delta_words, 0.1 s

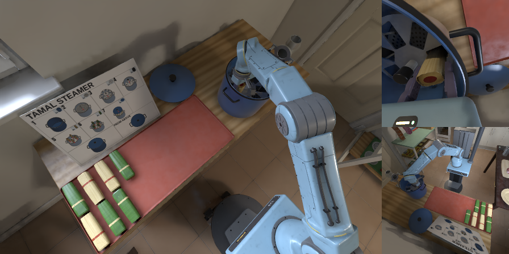R 254 664 451, 6 99 -13, -86 -2 -52, 42. Base. Camera 1655, 8 93 37, 100 -8 0

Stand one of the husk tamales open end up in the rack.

R down 6 tipaway 0 close 10 B500500500
